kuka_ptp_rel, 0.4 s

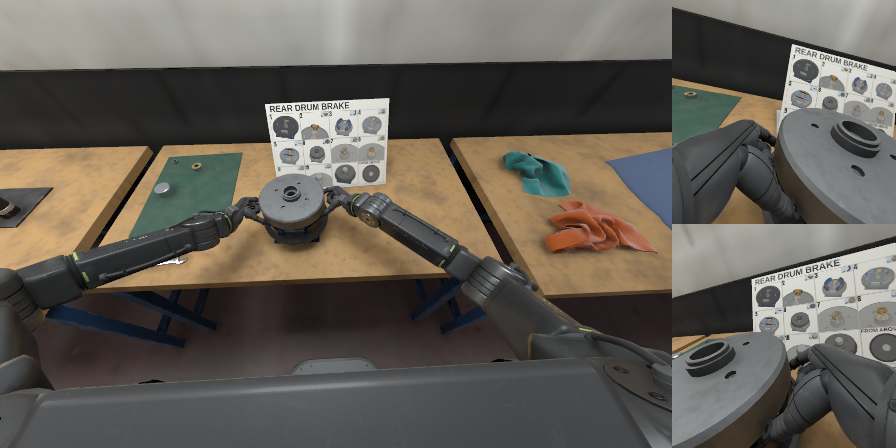R joints 37 25 -56 86 37 -28 71, 587 20 108, 6 79 -61, 100 -5 3, 50, tips 11 -3 104, 13 83 105, 5 37 63, -8 34 55, -18 32 50. L joints 55 59 -88 100 1 -16 139, 565 184 110, 24 -76 -61, -95 -32 2, 50, tips 3 2 104, 9 -84 104, 5 -36 61, -8 -34 54, -18 -33 49. Torso joints 783. Base. Head -3 54. Camera 131 -2 643, 58 -3 -82, -5 -100 0

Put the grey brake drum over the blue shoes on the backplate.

R: PTP_REL {A1 0.57, A2 -1.11, A3 -0.25, A4 0.41, A5 -4.17, A6 -5.29, A7 0.69}
R: GRIP(47.3)
R: SET_index({index_x 0.2, index_y -1.2, index_z 0.7})
L: PTP_REL {A1 5.61, A2 -1.19, A3 -6.31, A4 0.51, A5 4.95, A6 -4.14, A7 -4.11}
L: GRIP(48.9)
